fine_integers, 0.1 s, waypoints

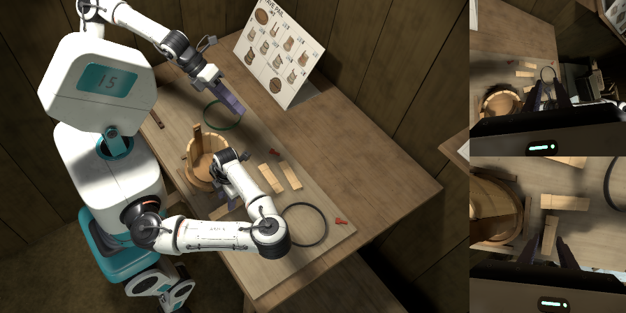R 324 -152 67, 0 0 -100, 4 -100 0, 46. L 430 -52 380, 40 -58 -71, 2 -76 64, 30. Base. Camera 2 -705 1299, 30 47 -83, 84 -54 0
32435,-15151,6698,-31359,-684,72,4558,43017,-5232,38050,24022,2114,4947,3029,0,0,0

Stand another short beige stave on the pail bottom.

32695,-15380,6618,-31410,-515,9,4558,43031,-5210,38081,24022,2039,5133,3028,2,-1,-1
